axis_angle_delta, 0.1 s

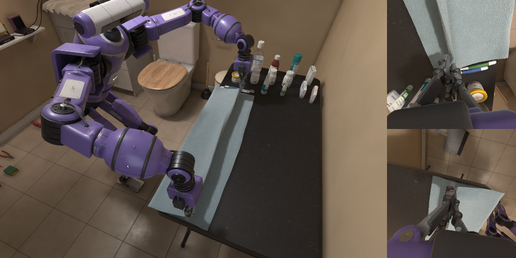R 674 -436 86, 9 1 -100, -100 0 -9, 0. L 670 367 86, 9 -1 -100, -100 0 -9, 0. Camera 811 -735 833, -26 64 -72, 93 38 0

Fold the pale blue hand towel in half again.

right position: 2.0 -0.3 -2.6; rotation: -0.80 -0.59 -0.12 0.8; gripper: 0.1
left position: 1.9 0.2 -2.7; rotation: 0.83 -0.56 -0.04 0.7; gripper: 0.2
